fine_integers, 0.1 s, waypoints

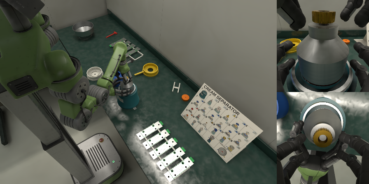R 430 38 1038, 0 0 -100, 15 -99 0, 57, tips 19 -37 147, 18 36 147, -18 36 147, -18 -36 146. L 436 42 965, 99 -13 -11, -13 -99 0, 107, tips 18 62 147, 18 -61 147, -18 -61 147, -18 62 147. Base. Camera 58 -735 1919, 34 54 -77, 83 -55 -2
42984,3825,103769,-31327,-2346,26,5679,1888,-3662,14652,1842,3616,14675,-1842,3564,14657,-1842,-3568,14640,43586,4166,96517,22698,-1480,20411,10712,1842,6211,14702,1842,-6100,14688,-1842,-6143,14689,-1842,6150,14706,0,0,0

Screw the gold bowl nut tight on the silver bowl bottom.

42933,3858,103795,-31321,-2381,9,5631,1888,-3735,14643,1842,3654,14666,-1842,3524,14634,-1842,-3556,14628,44057,4035,96522,22752,-1288,20329,10713,1842,6225,14694,1842,-6155,14672,-1842,-6171,14678,-1842,6196,14712,-2,-14,1
